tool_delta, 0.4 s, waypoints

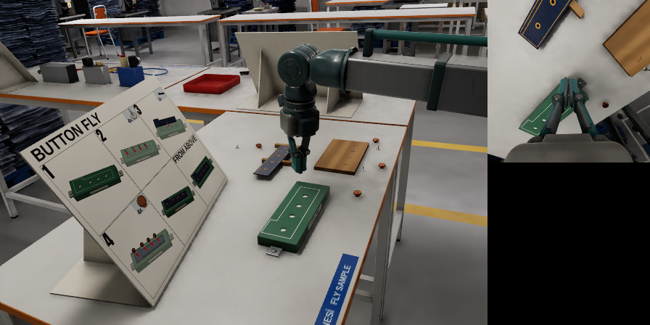R 92 408 807, -2 100 8, 95 0 30, 1. Base. Camera 468, -4 44 90, 100 8 0

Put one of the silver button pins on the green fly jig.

R383421492500507500499 B500500500
